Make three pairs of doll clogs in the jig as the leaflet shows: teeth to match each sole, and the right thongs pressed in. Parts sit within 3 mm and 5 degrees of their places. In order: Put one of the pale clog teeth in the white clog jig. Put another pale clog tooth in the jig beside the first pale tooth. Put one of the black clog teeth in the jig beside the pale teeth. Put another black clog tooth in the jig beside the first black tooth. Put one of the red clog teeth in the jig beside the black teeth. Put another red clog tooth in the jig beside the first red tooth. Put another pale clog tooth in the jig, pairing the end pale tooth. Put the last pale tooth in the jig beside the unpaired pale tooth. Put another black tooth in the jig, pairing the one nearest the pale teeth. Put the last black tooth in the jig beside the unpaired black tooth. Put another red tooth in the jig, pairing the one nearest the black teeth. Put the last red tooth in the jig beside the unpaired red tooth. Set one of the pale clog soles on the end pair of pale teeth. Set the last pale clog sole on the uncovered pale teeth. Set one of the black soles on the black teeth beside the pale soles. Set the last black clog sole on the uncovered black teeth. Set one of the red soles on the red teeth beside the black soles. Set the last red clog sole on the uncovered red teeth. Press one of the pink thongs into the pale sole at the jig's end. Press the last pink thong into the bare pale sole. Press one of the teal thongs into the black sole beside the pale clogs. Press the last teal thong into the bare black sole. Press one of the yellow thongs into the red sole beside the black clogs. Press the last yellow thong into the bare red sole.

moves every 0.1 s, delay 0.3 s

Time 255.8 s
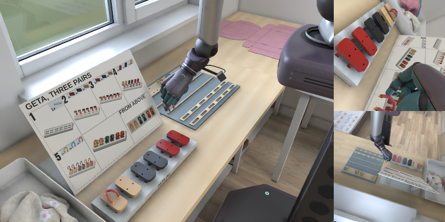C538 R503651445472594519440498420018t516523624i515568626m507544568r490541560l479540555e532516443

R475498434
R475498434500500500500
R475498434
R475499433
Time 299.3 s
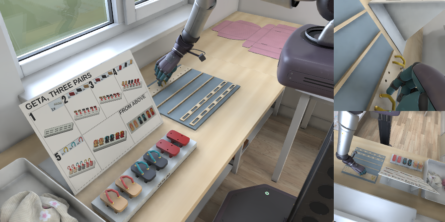C538 R496669517471594519439497421019t515522624i515570625m506543574r490540566l479540559e539552479

Rt500504500m500500497r500500497l500500498
Rm500500497r500501498l500500498
Rr500501498
R501493499
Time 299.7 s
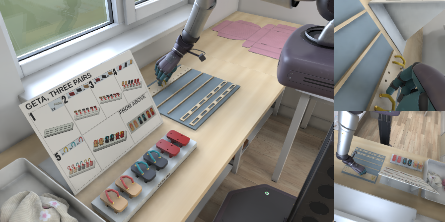C538 R496669517471594519439497421018t515523624i515570625m506544571r490540563l479540557e539552479

R501482499
R501467496
R502453491500499500500
R506452478
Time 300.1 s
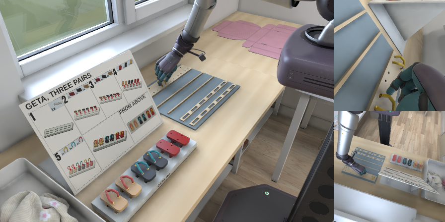C538 R496668517471594519439497421019t515523624i515570625m506544569r490541561l478540556e539551479

R511462461500499500500
R516478445
R519489436500499500500
R521495433
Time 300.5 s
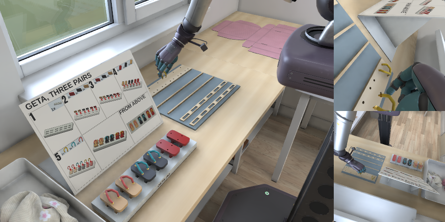C538 R497655513471594519440497420018t515523624i515570625m506544569r490541561l478540556e538540475

R521498433e493477469
R520499432
R518500432500499500500
R515500431
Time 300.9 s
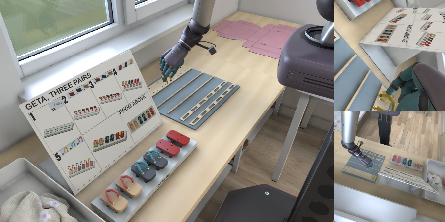C538 R504651490470594519440497420018t515523624i515570625m506544569r490541561l478540556e535525464

R512500431
R506500430
R500499430500499499500
R494499430
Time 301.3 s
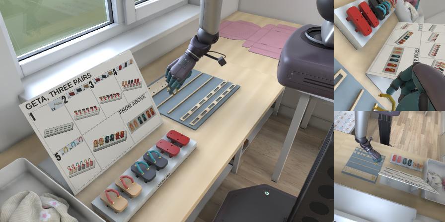C538 R509651468470594519441497419018t515523624i515570625m506544569r490541561l478540556e533520454

R491499430e494493454
R490500430500499500500
R490500430t499504499i501496500m500500499l501501499
R490500432
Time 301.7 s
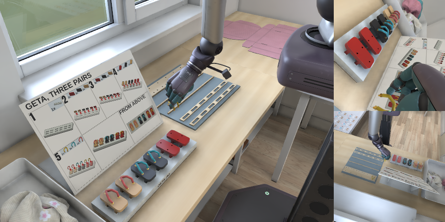C538 R508651448471594519441498419018t515523624i515570625m506544569r490541561l478540556e532517444

R491501437
R493504446
R495509459500499500500
R497514473
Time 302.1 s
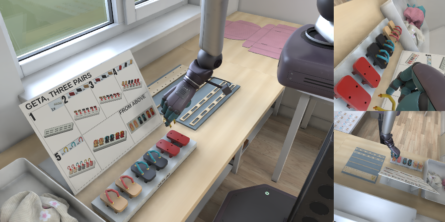C538 R504651425471594519442498419018t514523624i515570625m507544568r490541561l479540555e531515429

R498518485
R500517493
R501511497500500501500
hold
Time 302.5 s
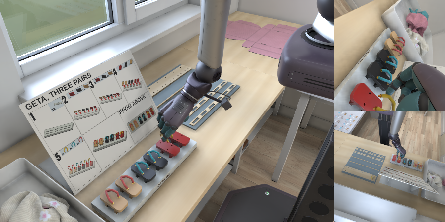C538 R502654412471594519443498418018t514523624i515570625m507544568r490541561l479541555e530517419

hold
hold
hold
hold
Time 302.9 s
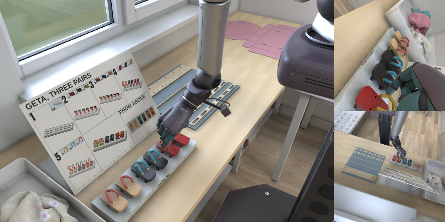C538 R502658411470594519443498418018t514523624i515570625m507544568r490541561l479541555e529522417

R501499501
Rt501503499
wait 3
R502500501500500502500
R503502501499501503500
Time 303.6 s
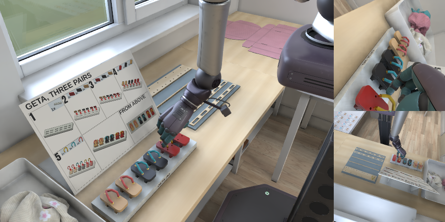C538 R502658411470594519443498418018t515523624i515570625m507544568r490541561l479541555e529522417

R503503501499501503500
R502503501
hold
hold
R502500500
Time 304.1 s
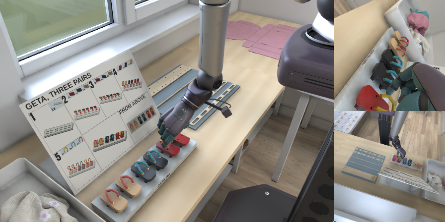C538 R502659411468593518442496419018t515523624i515570625m507544568r490541561l479541555e528524417

hold
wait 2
R501499500500500501500
R501500500
hold
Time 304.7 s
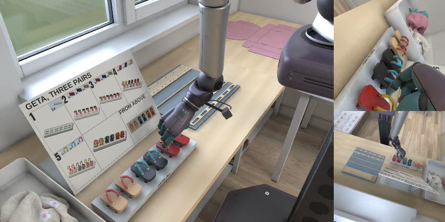C538 R502659411468593518442496419018t515523624i515570625m507544568r490541561l479541555e528524417

R501501500
R501502500t501504500
hold
R501502501
hold
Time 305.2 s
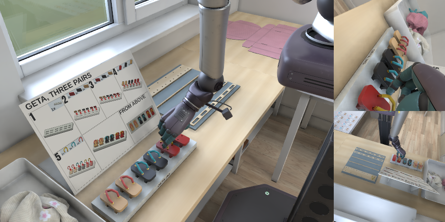C538 R502660411467593518442495419018t515523624i515570625m507544568r490541561l479541555e528525417

R501500501
hold
hold
R501499500501499499500t501506499i500494499r500500499
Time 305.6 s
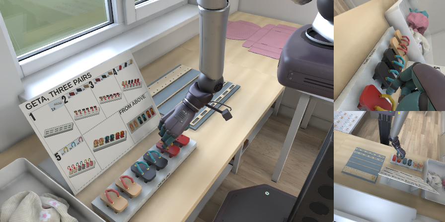C538 R502661411467593518442495419018t515523624i515570625m507544568r490541561l479541555e527526417

R501500500501499498500m500501498r500500498l500500499
R501501500t501507499i501493499r500501497l500500498
R501503500m500501498
R501503500500500499500t500508499m500500498
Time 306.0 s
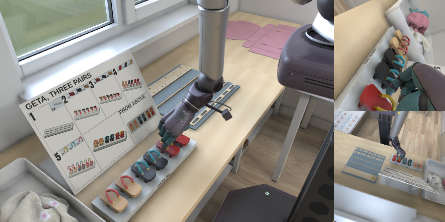C538 R502661411468593519442496418018t516523624i515569625m507544567r490541560l479541555e527525417

Rt500505499i500495499m500500499
Rt500504499i500496499m500500501r500500501l500500501
Rt500505499i500495499
Rt501506499i501494499
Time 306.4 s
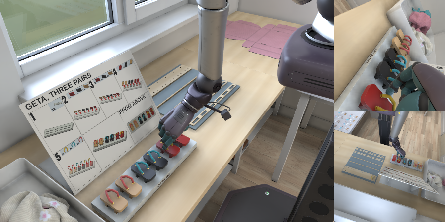C538 R502661411469593519443497418018t515524624i515569626m507545565r490542558l479541553e527526417

R501499501t501507499
R501497501t501508499i501493499m500500499r500500499l500500499
R501496501
Rt500507499
Rt500504499i501494498
Ri501495499m500500501r500500501l501500501
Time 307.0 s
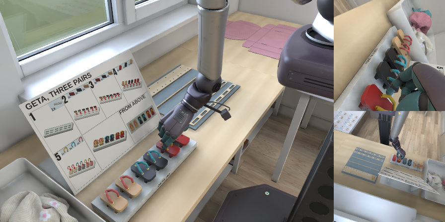C538 R502661411469593519443498418018t515524624i515569626m507545566r490542559l478541553e527525417

Rm500500502
hold
Rr500499501l500500501
hold
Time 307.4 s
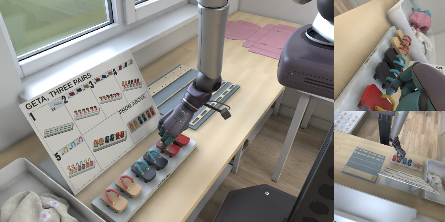C538 R502661411469593519443498418018t515523624i515569625m507544566r490542559l479541553e528525417

R502500500500499502500
R502501499501499503500t500503499i500496499
R503501499501499503500t500501500i500499500
Rt500499500i500501500
R502500500500499501500t500497500i500504500
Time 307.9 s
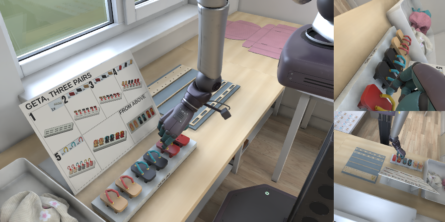C538 R502661411468593519443497418018t515523624i515569625m507544567r490541560l479540554e527525417

Rt500496500i500505500
hold
Rm500499503r500500502l500500502
Ri500501500m500499505r500499504
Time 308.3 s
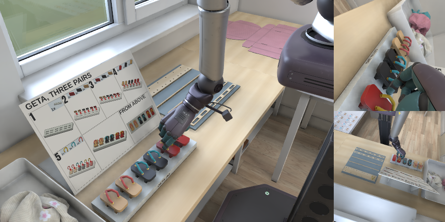C538 R502661411466592519444497417022t515521624i515572625m507544567r490541560l478540554e527526416

Rm500499505r500499505
Rm500500504r500499503l500500502
R501497501r500500502
R501488502
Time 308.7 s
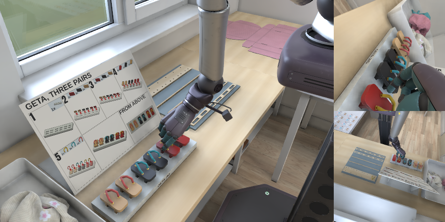C538 R502661411466592519444497417025t515519624i515575626m507544570r490541562l478540556e527526416

R502477507t500498500i500502500l501499502
R505471522500501500500e509472513
R508471539500501499500m500500501l500499501e509473525
R511480555499502499500e505483536
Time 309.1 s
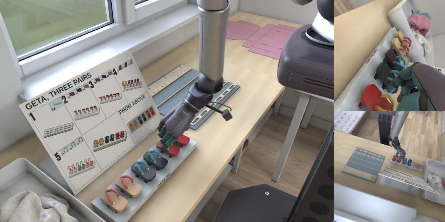C538 R502659411466592519444496417026t515519624i515575626m507544574r491540565l478540558e528523417

R511489563499501499500
R512497567499501499500
R512500568
R512500568500501499500
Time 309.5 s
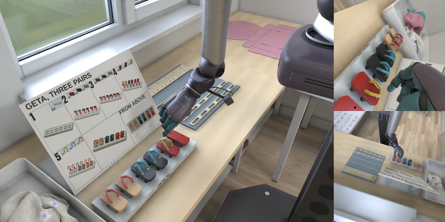C538 R504652421467592519443497418028t515517624i515577626m507543574r491540565l478539559e530517423

R510501568
R503500568500501499500
R496500568e505509535
R483499564499501499500e504510529
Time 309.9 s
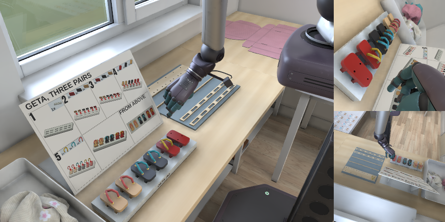C538 R508651446468593519442497418028t515517624i515577626m507544574r491540565l478539559e531518442

R472499559e502512523
R461499554e500514518
R454499549500501500500e498517514
R451499546
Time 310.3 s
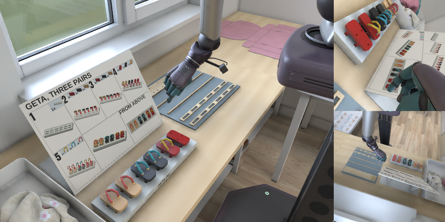C538 R506651465469593519442497419028t515517624i515577626m507544574r491540565l478539559e532520450

R451500542500501500500
R459505536500501499500
R468512528
R479519519500501500500
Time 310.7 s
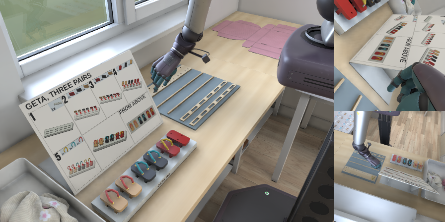C538 R492651481470594518441497419028t515517624i515577626m507544574r491540565l478539559e532526456

R488524512
R495526506
R499525502
R500517500
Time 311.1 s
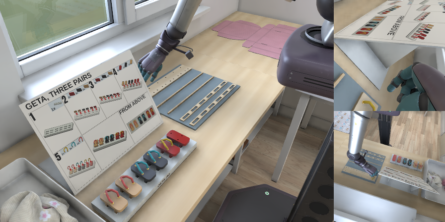C538 R479656493471594518440497420028t515517624i515577626m507544574r491540565l478539559e530537461

R501509500
hold
hold
hold
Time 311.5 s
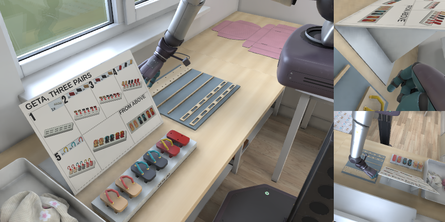C538 R478663493471594518440497420028t515517624i515577626m507544574r491540565l478539559e530543462

R501506500
R501512500500501500500
R501516500
R501514500
